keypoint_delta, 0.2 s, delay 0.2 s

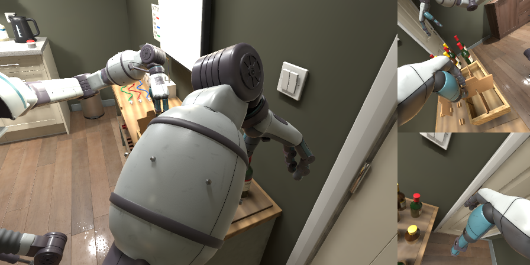R 158 328 363, 0 100 0, 99 0 17, 119, tips 21 -13 152, 30 130 154, 6 130 155. L -150 454 835, 0 100 -6, -44 6 89, 0, tips 21 -48 153, 31 -67 154, 6 -68 154. Base. Camera 1397, 2 54 84, 100 -4 0

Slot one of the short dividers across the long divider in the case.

R500500500 L507506501491499499491500499t501491497i500505498m500502499 B500500500
